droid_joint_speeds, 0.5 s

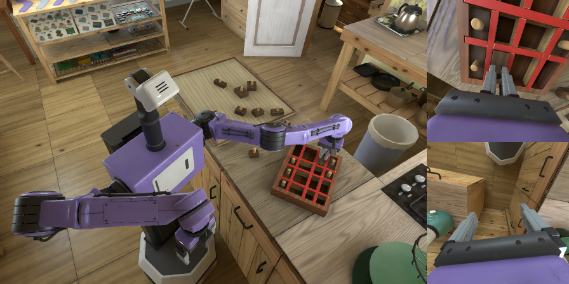R joints 170 31 41 106 4 -107 77, 392 -160 336, 0 0 -100, 0 100 0, 94. L joints 107 5 -70 68 94 -93 63, 500 591 83, 0 0 -100, -98 -22 0, 14. Torso joints 760. Base. Camera 600 -337 1067, -42 50 -75, 77 64 0

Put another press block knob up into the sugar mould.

[0.00, 0.00, 0.00, 0.00, 0.00, 0.00, 0.00, 0.00, -0.05, 0.00, 0.00, 0.00, 0.04, 0.03, -0.02, 0.90, 0.000, 0.000, 0.000, 0.000]
